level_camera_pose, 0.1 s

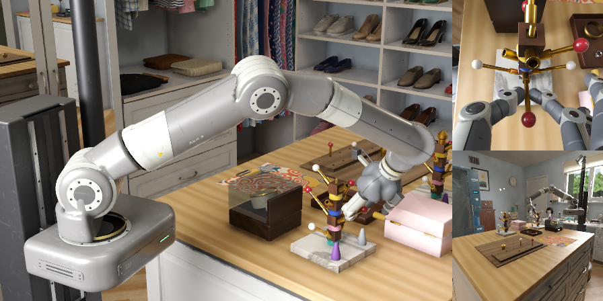R 314 687 1420, -32 83 46, 78 -5 63, 3, tips 0 -15 176, 30 94 177, 0 11 178, -30 96 176. Base. Camera 823, -1 34 94, 100 2 0
R578672605468583546578495563003t500500500i500500500m500500500r500500500 B500500500

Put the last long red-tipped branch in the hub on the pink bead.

R578672605468583546578495563000t500507497i500501500m500488495
